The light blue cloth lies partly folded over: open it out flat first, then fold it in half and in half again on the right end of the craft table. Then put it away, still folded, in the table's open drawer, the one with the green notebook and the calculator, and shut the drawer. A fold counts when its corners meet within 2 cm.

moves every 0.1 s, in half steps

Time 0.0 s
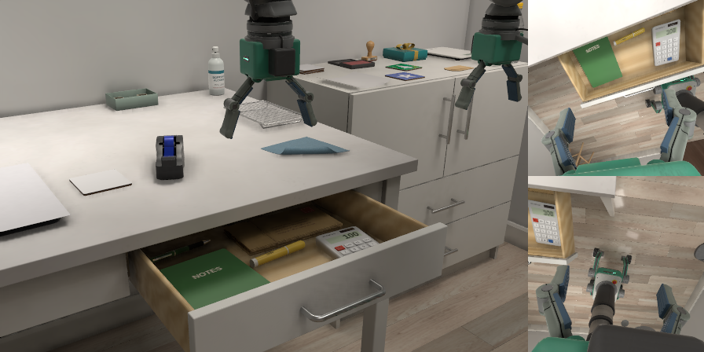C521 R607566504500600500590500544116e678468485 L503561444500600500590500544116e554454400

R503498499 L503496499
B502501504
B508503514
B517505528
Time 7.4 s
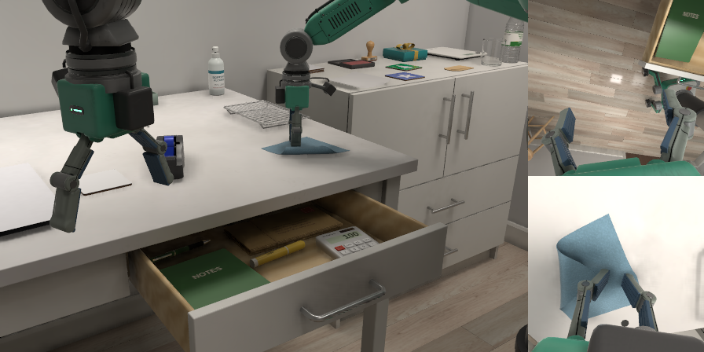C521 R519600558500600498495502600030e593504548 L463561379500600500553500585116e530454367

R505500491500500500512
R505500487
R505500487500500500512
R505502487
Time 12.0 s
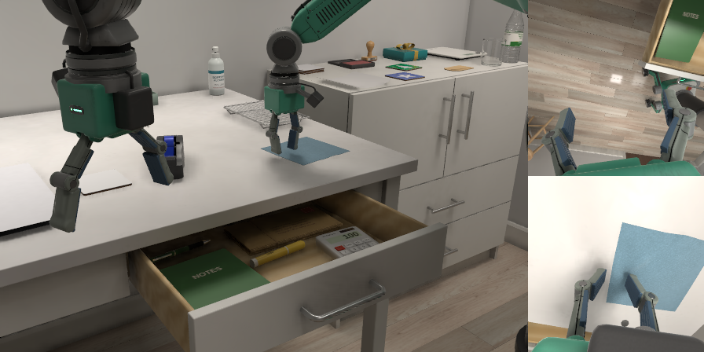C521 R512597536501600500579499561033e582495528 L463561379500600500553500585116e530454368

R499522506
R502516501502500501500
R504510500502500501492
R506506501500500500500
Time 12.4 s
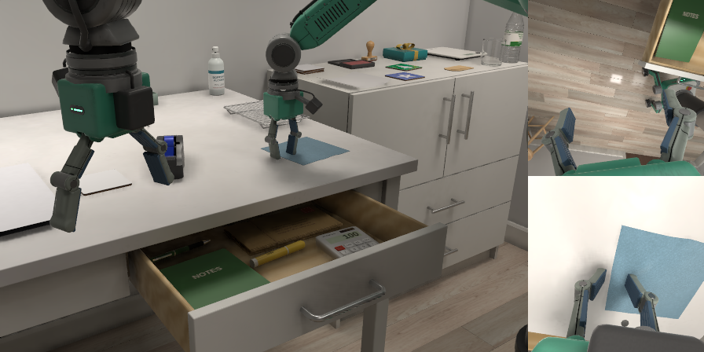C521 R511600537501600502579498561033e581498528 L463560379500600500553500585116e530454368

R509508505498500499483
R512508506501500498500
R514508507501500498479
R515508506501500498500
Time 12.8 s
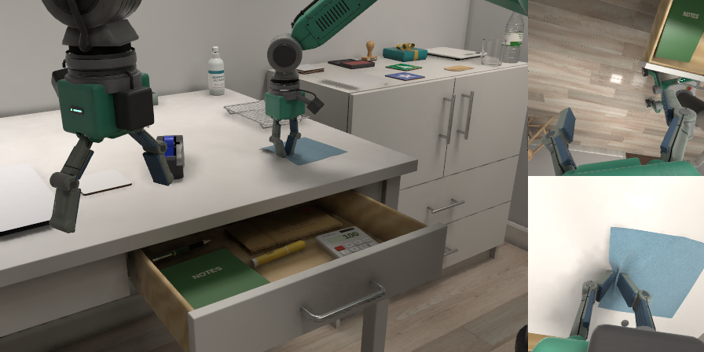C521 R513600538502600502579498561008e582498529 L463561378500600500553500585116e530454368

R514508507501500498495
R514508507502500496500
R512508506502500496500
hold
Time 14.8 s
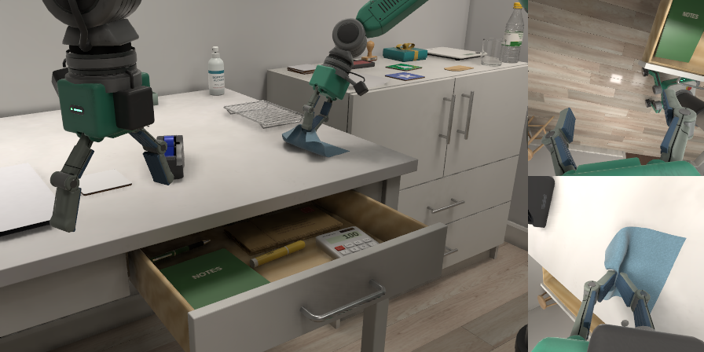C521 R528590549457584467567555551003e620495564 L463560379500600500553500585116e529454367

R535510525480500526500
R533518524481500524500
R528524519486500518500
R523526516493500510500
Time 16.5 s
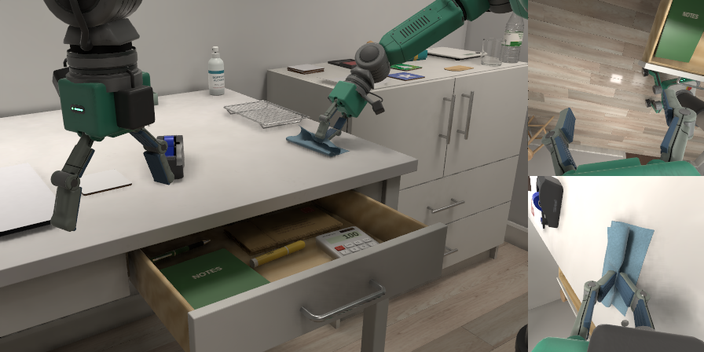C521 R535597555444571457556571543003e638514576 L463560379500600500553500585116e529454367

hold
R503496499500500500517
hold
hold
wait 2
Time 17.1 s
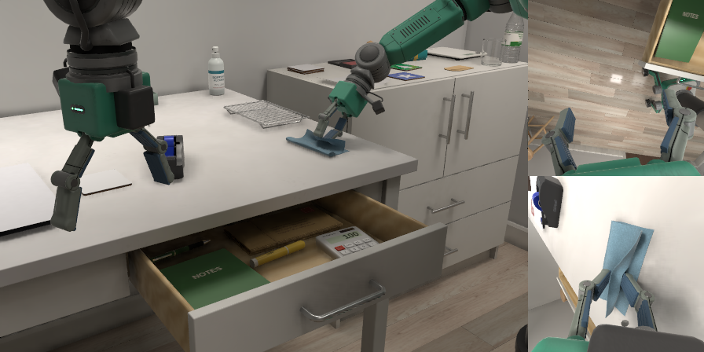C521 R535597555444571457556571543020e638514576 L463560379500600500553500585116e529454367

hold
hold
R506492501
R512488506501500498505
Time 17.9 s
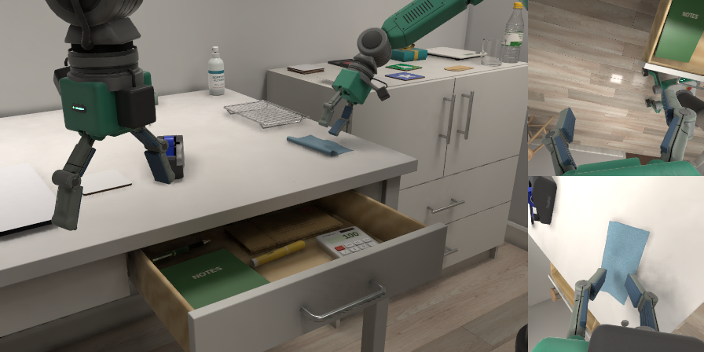C521 R539591558452580462561561551032e639505574 L463560379500600500553500585116e529454367

R495474509530470477500e441454470
R486486509531454484500
R481494510529444492500
R480496512525440495500
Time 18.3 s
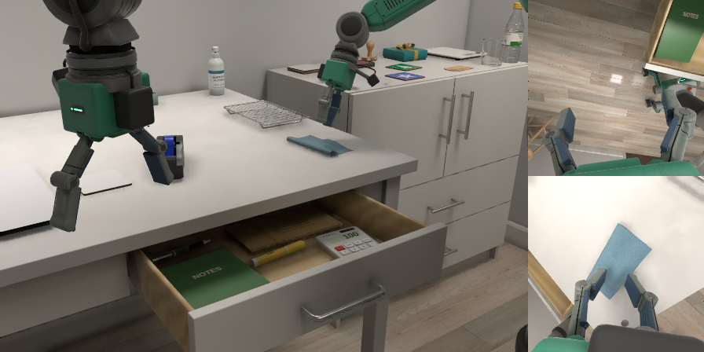C521 R537589561471590468546543578032e627499569 L463560379500600500553500585116e529454368

R479494514525438495500
R478496511526438498500
R478496511524438497500
R479496514524440497500
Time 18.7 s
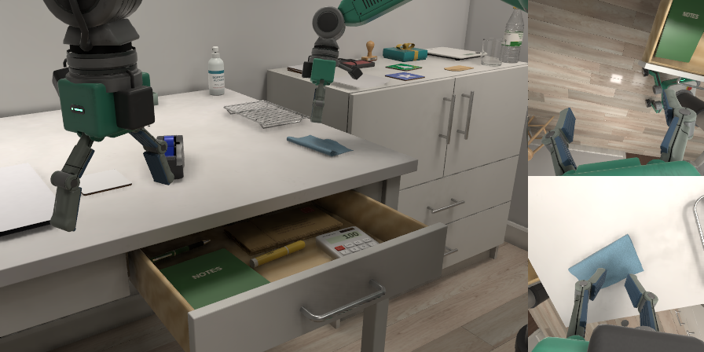C521 R531589564489597477499523597032e615501565 L463560379500600500553500585116e529454368

R480496512526440498500
R478494511526440498500e454514476
R477494513524440497500
R482498513522444496500
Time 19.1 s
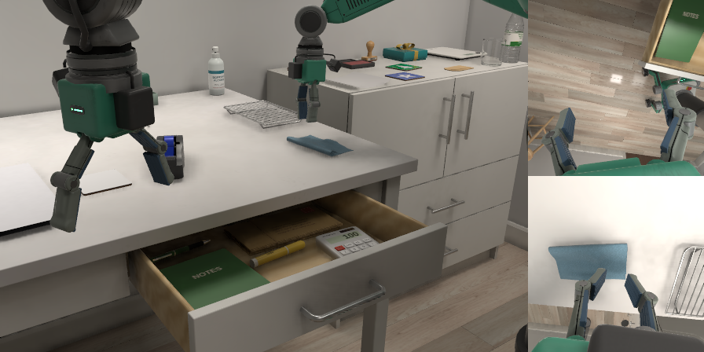C521 R526588567499600492455507589032e606503559 L463561379500600500553500585116e530454367

R486496511519456498500
R492496507513472500500
R498496504506486501500
hold
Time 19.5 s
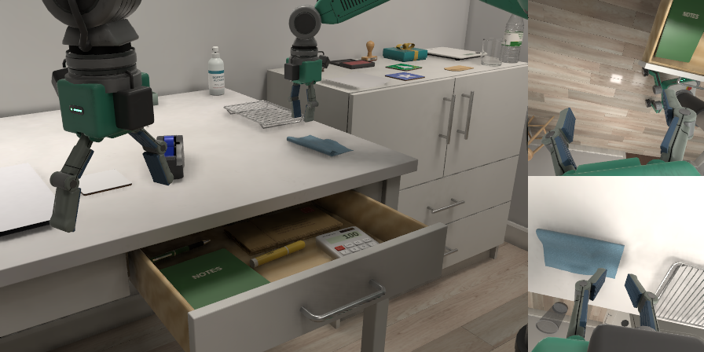C521 R524588568500600500440500580032e603503557 L463561379500600500553500585116e530454367

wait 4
R504498502
hold
hold
hold
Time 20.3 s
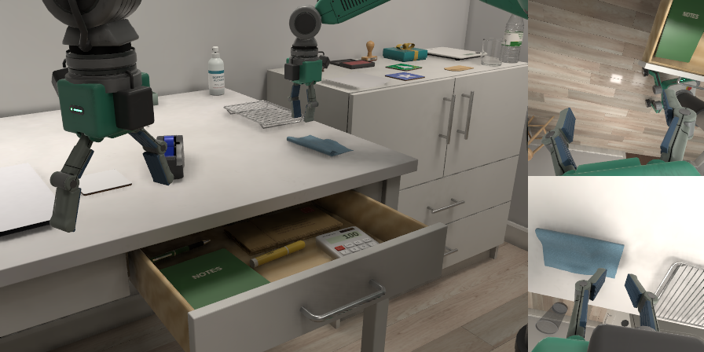C521 R524588569500600500440500580032e603503557 L463561379500600500553500585116e530454367

R497504494
R489512487499498497500
R478524482497498496500
R473530479496498498500
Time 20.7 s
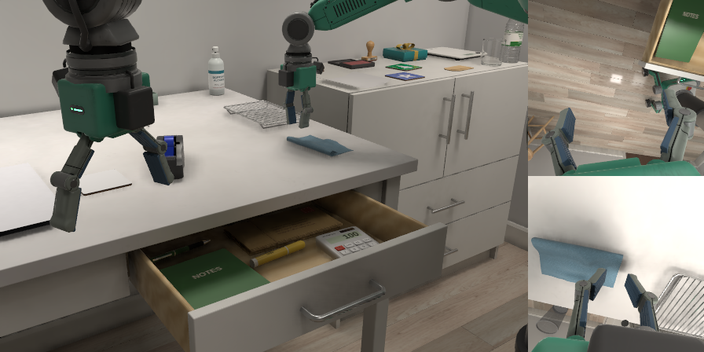C521 R520592566502600498439502579032e599506555 L463561379500600500553500585116e530454367

R478532482498498499500
R486528488
R497524494500500500500
R501520498
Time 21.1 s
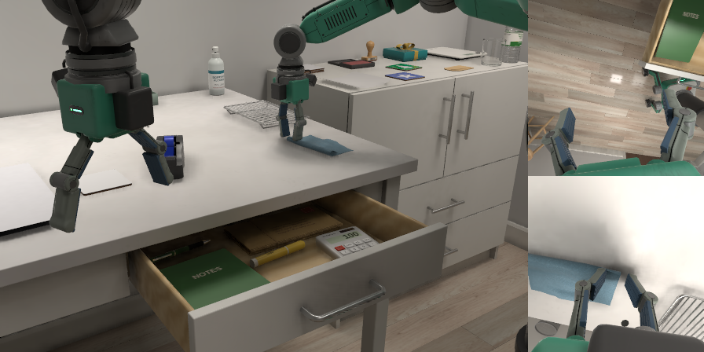C521 R517599563503600498438503579032e594511552 L463561379500600500553500585116e530454367

R503516499
R503510499500500500493
R505506498
R507508495498500499484
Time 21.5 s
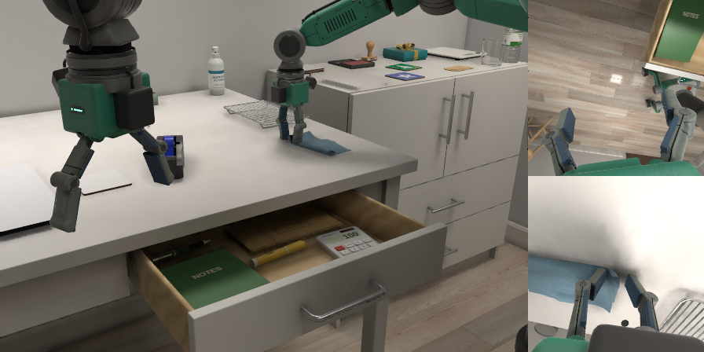C521 R517600563502600498438503579032e593513552 L463561379500600500553500585116e530454367

R511508492
R513508489496500498476
R512508490496498495500
R510506494496498495495
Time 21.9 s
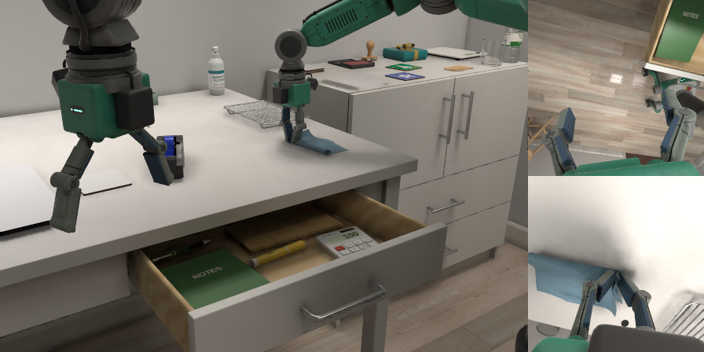C521 R518600562504600496438506578004e594512552 L463561379500600500553500585116e530454367

R511508492496500495500
R511508492495500497500
R508508493496500498500
hold
hold
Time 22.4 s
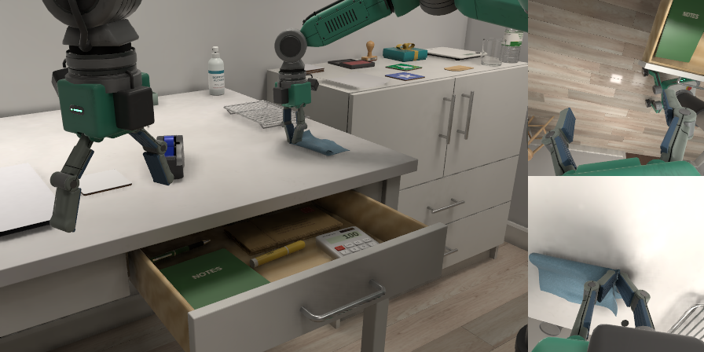C521 R519600561505600494438508578003e594513552 L463561379500600500553500585116e530454368

R507502495505502503500e503500504
R508494493512502508500
R510480494518504514500
R511468492525506517500
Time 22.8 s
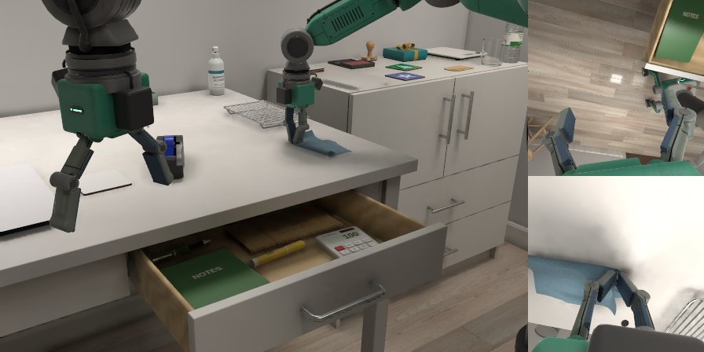C521 R519600560501600500439501579003e597507553 L463561379500600500553500585116e530454367

R513460484527504521500
R516460477527502521500
R521464473528502519500
R523468469528500519500e498428447
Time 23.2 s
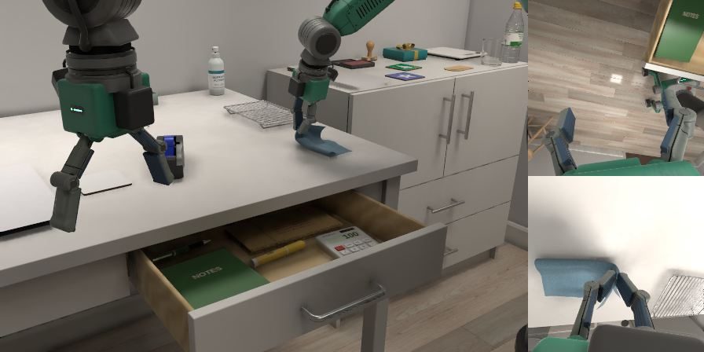C521 R523592555484596523444472578003e600488547 L463560379500600500553500585116e529454367

R527476465528500519500
R530484464528500519500
R530494464528502519500
R530502464528502519500e465476412
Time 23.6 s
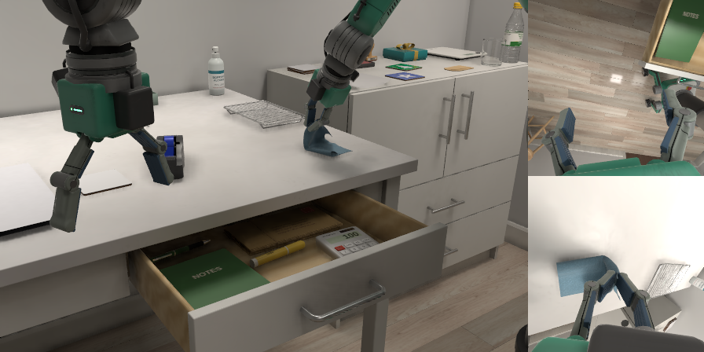C521 R528588547470585543450448569003e596474527 L463561379500600500553500585116e529454368

R529512466527500518500e467502442
R525520470522500518500e466520469
R520528474515500515500e469530486
R516528479509500509500
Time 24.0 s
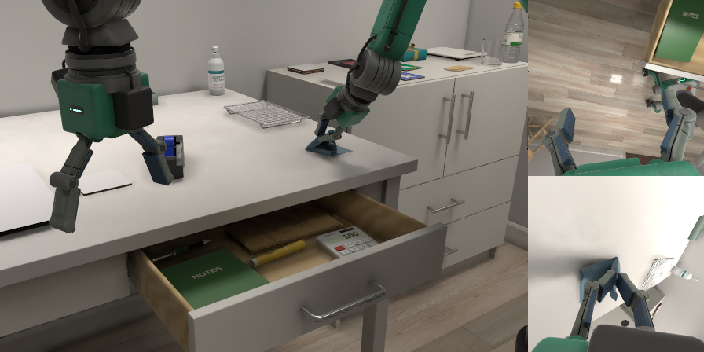C521 R533592541461573555456432559003e590476519 L463561379500600500553500585116e530454368

R512524486
R508514493
R505506498
hold
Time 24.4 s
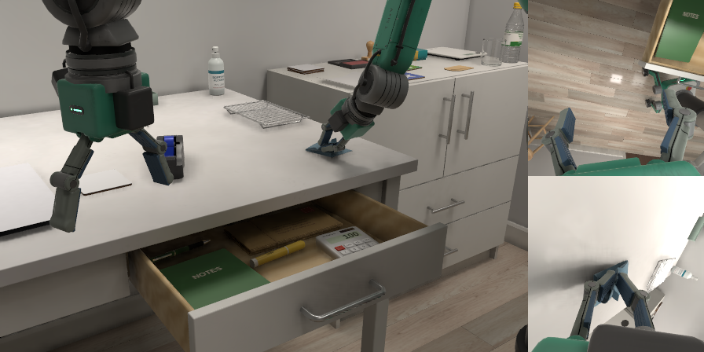C521 R535597538459571557458430558003e587479519 L463561379500600500553500585116e530454368

hold
hold
R505494498
R508490497
R510492494502500501500
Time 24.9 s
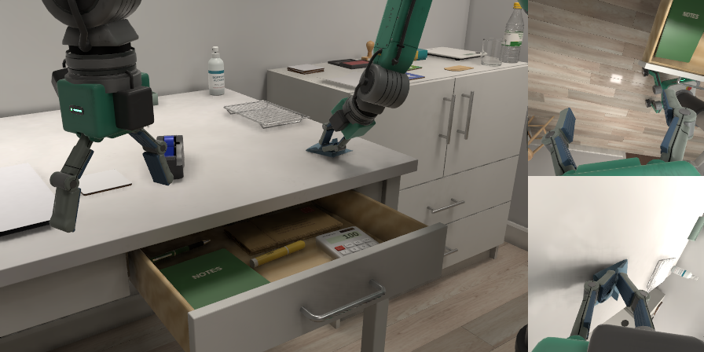C521 R536596538459571557458430558003e588479518 L463561379500600500553500585116e530454368

R511496492
R507498495
hold
hold
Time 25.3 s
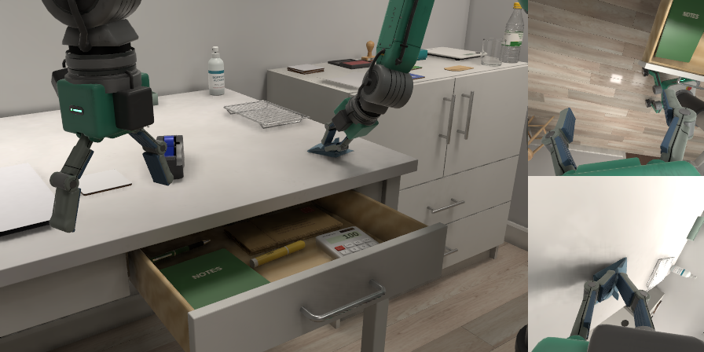C521 R537596537459571558458429557003e588478518 L463561379500600500553500585116e530454368

R503498499499500502517
hold
R504498502
hold
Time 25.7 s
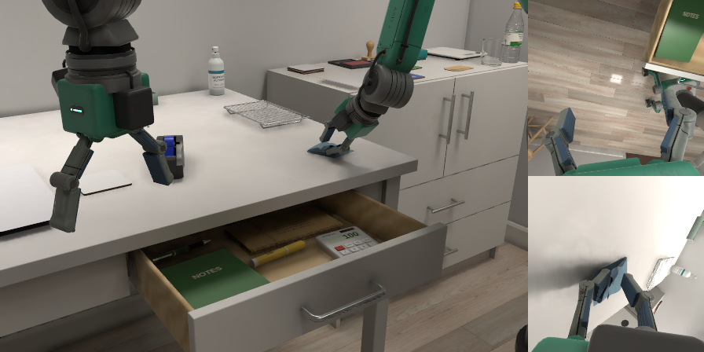C521 R537596537459571558459429557020e588478518 L463561379500600500553500585116e530454368

hold
R505494496
R509490491500500500505
R512484486496500498500
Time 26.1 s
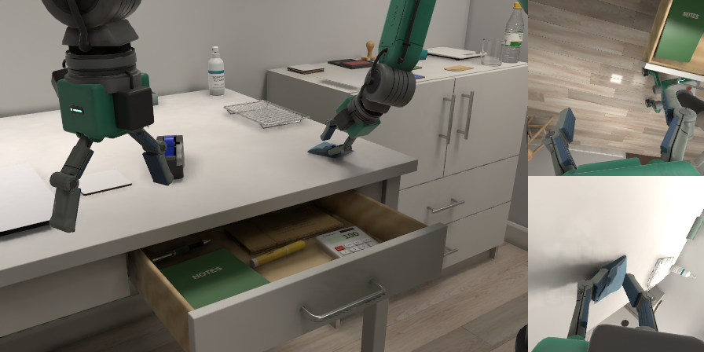C521 R538595536459571557458430557025e588478518 L463561379500600500553500585116e530454368

R516478481494500495506
R517474484485504490500
R514472487473508483503
R506474492467520485500
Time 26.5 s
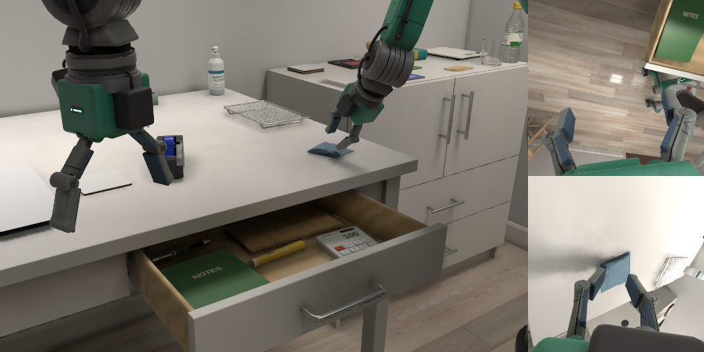C521 R540589532468582548456443569034e594470517 L463561379500600500553500585116e530454368

R498482499466534491500e522490527
R494490503468546497500e513510545
R493496505472552501500e507522551
R495498506474556502500
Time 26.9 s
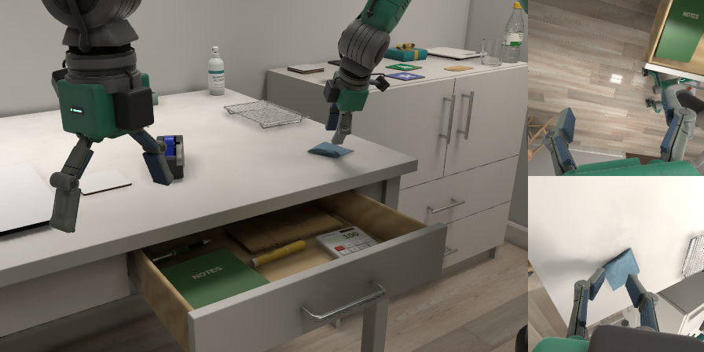C521 R538588533484592536484462591034e598470524 L463561379500600500553500585116e530454368

R495498506474558502500
R495496506475558501500
R494496503477556501500
R493498505476556503500e504530540
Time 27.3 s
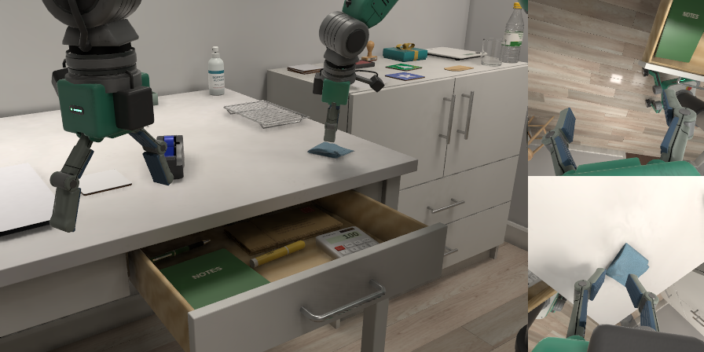C521 R536588534496597522526479594034e599475532 L463561379500600500553500585116e530454368

R493498505476556503500e506532544
R494496508476554503500
R495496506477552501500
R494496503481544502500
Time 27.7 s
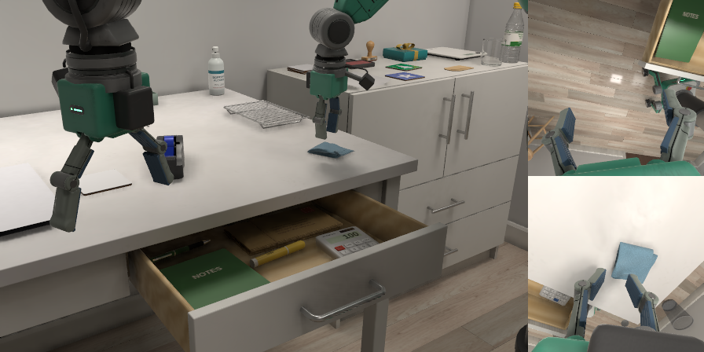C521 R535588535501600507559494581034e601480540 L463561379500600500553500585116e530454368

R496498503486530502500
R499498502493516501500
hold
hold
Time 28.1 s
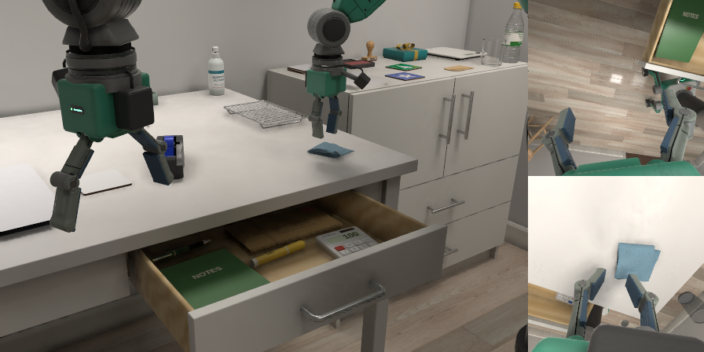C521 R534588535501600500570499571034e601482542 L463561379500600500553500585116e530454367

R507510513499500502500
R510522528
R511528535
R510528532
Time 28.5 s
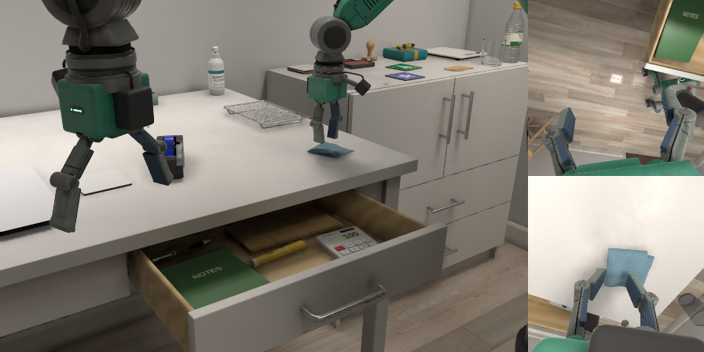C521 R535593541500600500570500571034e602485545 L463561379500600500553500585116e530454368

R508524520
R507520508
R508516502
R509514500
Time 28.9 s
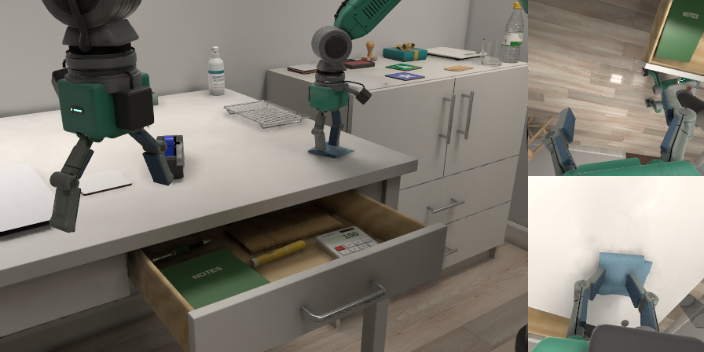C521 R536598542500600500570500571034e601487547 L463561379500600500553500585116e530454367

R509510500e499510506
R510506498e499510506
R510504498e498506504
R510502498e497504501
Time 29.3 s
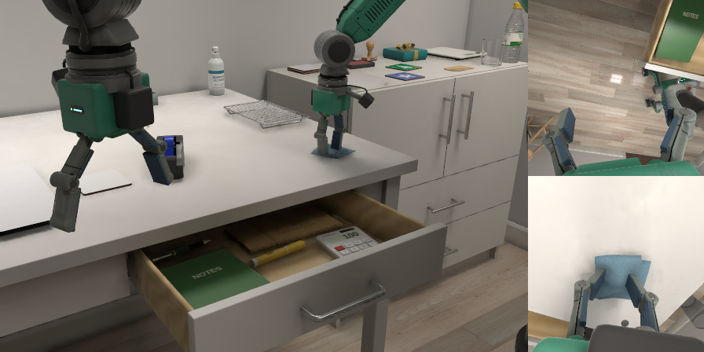C521 R538600542500600500570500571034e601488547 L463560379500600500553500585116e530454368

Re497506501
R503500499
R502494501
R502486501
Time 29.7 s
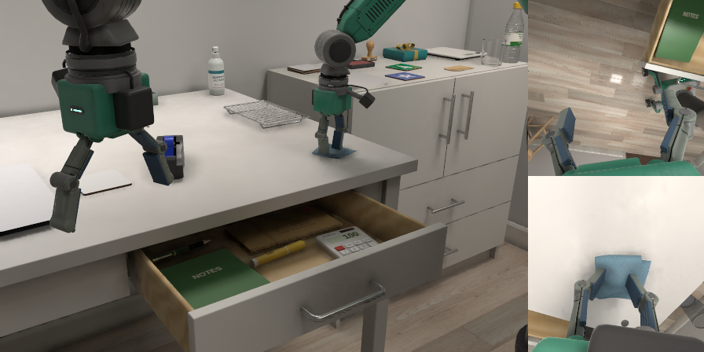C521 R538599542500600500570500571034e601488547 L463561379500600500553500585116e530454367

R502472501
R502462496
R497458485
R490462472
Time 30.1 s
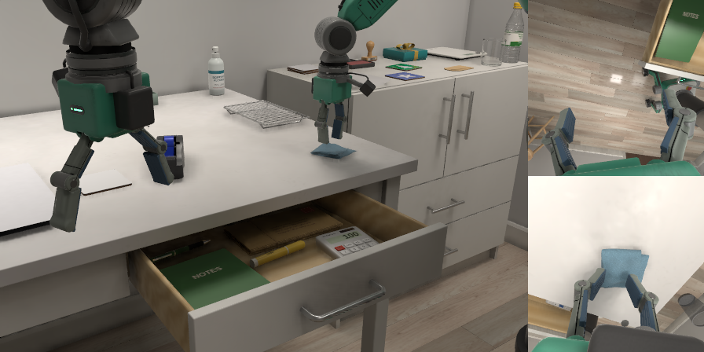C521 R538593541500600500570500571034e603484546 L463560379500600500553500585116e530454367

R487468468
R488476471
R493486483
hold
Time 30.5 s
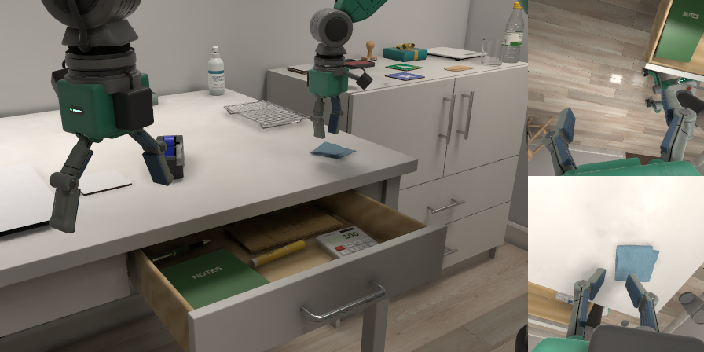C521 R535588535500600500570500571034e602481542 L463561379500600500553500585116e530454367

hold
hold
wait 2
R506498514e502510513
R510502528503496499500e506514519
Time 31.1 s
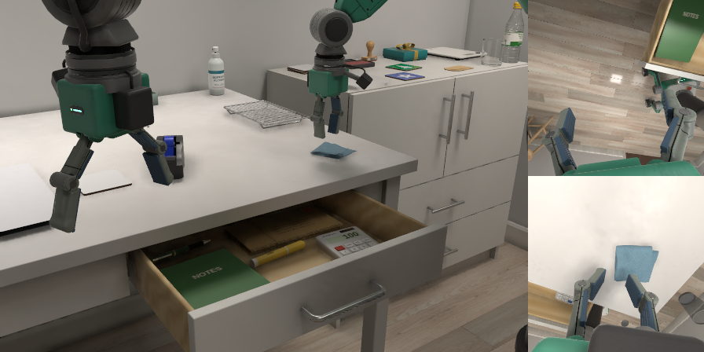C521 R535588536500600500570500571034e602481543 L463561379500600500553500585116e530454368

R514504543503494499500
R515506553503492499500
R518508557503492499500
R519508555503492499500
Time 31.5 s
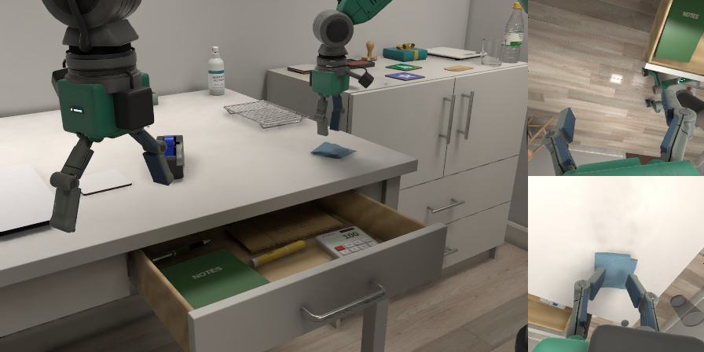C521 R537589545501600502567498574034e605484548 L463561379500600500553500585116e530454368

R515510549503492499500
R514514539501494498500
R510518521501498498500
R503518506
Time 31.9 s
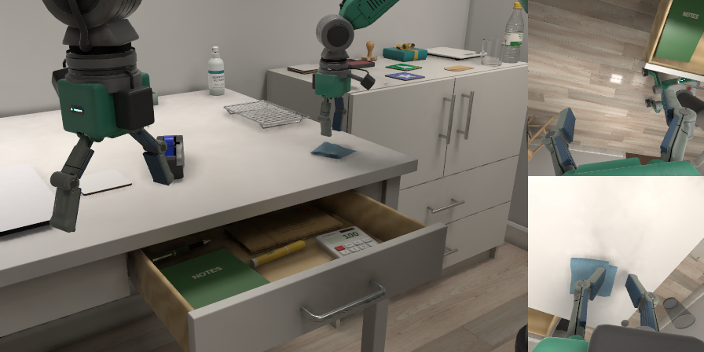C521 R540593555502600503563497578034e607487552 L463561379500600500553500585116e530454367

R503516499
R504514497
R506510497
R509506496
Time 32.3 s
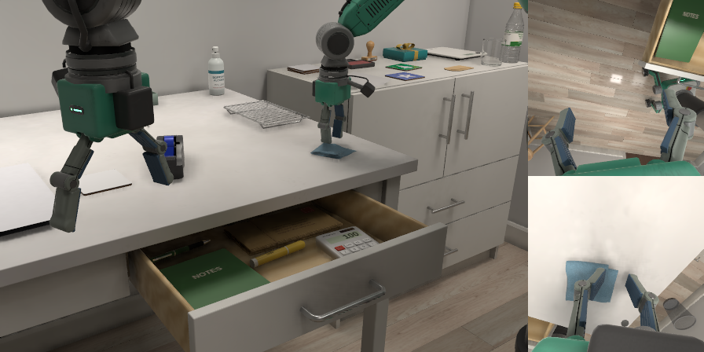C521 R540597555502600503563496578034e605489551 L463561379500600500553500585116e530454367

R509504496
R509504496
R509506496e499510506
R506506497
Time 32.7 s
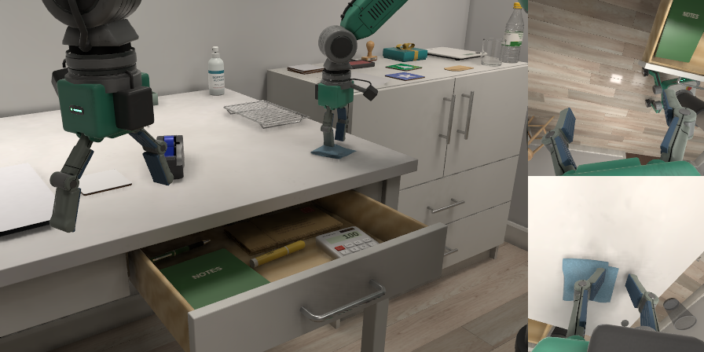C521 R542599554502600503563496578034e606489552 L463561379500600500553500585116e529454367

R504504500
R502502501
R503494499
R503486499
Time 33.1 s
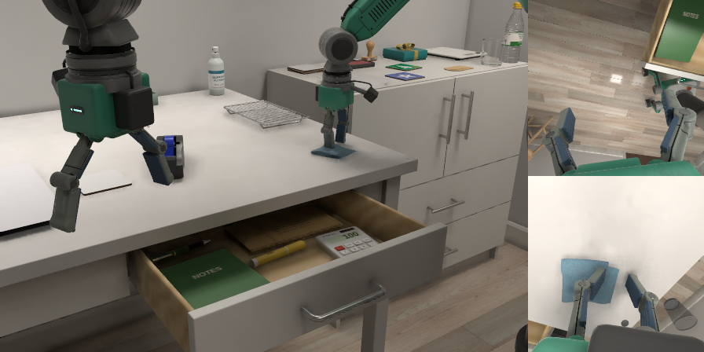C521 R542599553502600503563496578034e606489552 L463561379500600500553500585116e529454367

R502478501
R503470499
R501466489
R496464478
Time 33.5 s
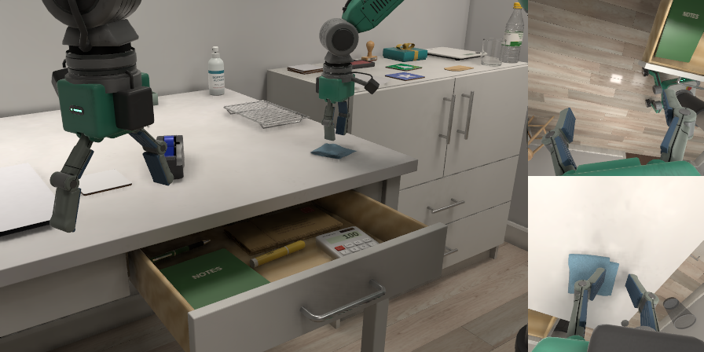C521 R542594553502600503563496578034e607486551 L463561379500600500553500585116e529454367

R492472460497500501500
R486480445496500503500
R485486438496500503500e482496482
R485486438e482498482
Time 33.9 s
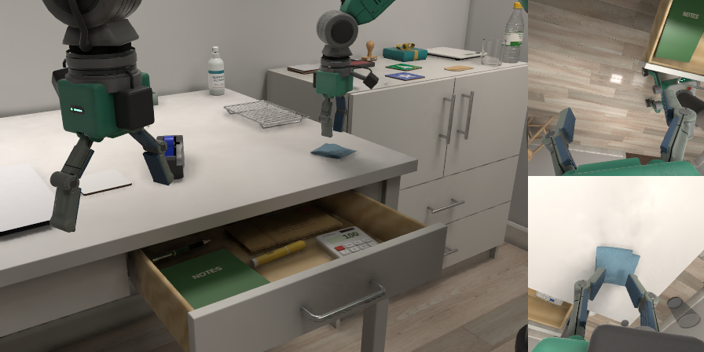C521 R539590543501600502563498578034e605482547 L463561379500600500553500585116e529454367

R487488451497500501500e484498483
R492490464
R498494481499500502500
hold
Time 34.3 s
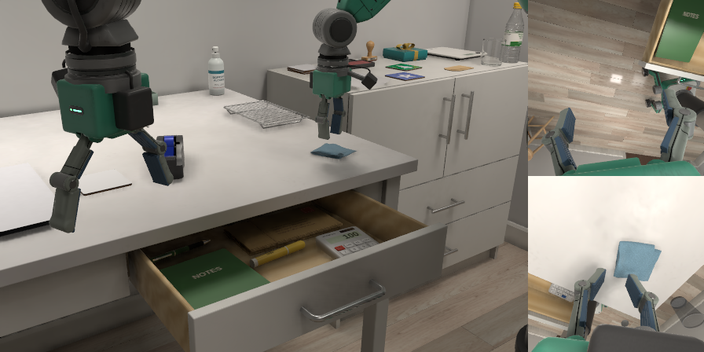C521 R536588533501600501563499578034e603481543 L463561379500600500553500585116e529454368

R504498502
hold
hold
hold
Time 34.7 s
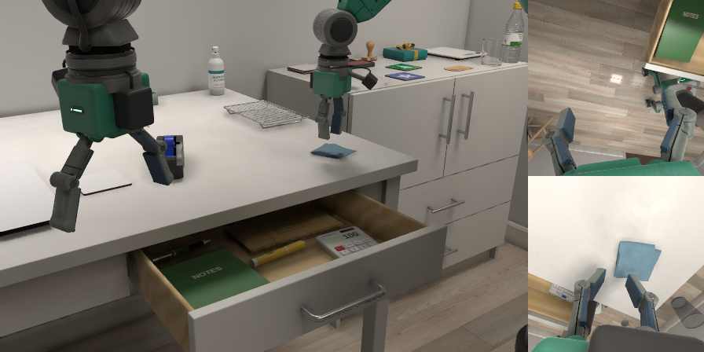C521 R536588533500600501563500578034e603481543 L463561379500600500553500585116e530454368

R501506503
R498516508501500498500
R495528513505500496500
R494534515506500497500
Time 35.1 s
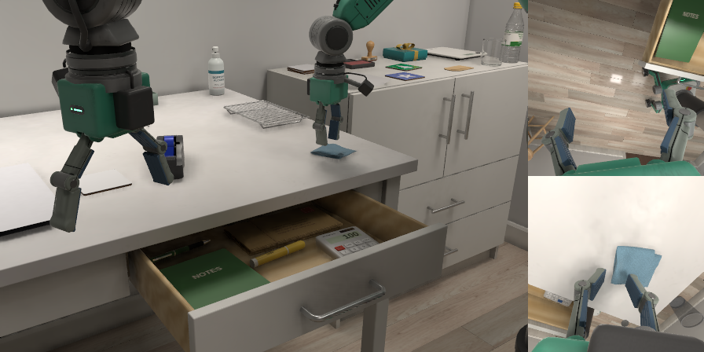C521 R535593535502600502563497577034e600483543 L463561379500600500553500585116e530454368

R497534510504500497500
R500526509503502499500
R503522504
R502518501
